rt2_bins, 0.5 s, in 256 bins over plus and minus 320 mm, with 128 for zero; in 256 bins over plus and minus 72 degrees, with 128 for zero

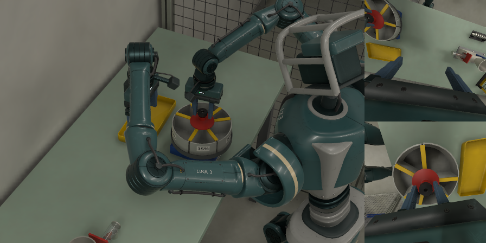R 421 25 156, 0 0 -100, 91 42 0, 40. L 401 299 347, 0 0 -100, -33 94 0, 110. Base. Camera -398 1015 1390, 48 -52 -71, -73 -68 1

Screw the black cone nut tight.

0 128 128 128 128 128 231 163 128 128 128 128 128 128 0 128 128 128
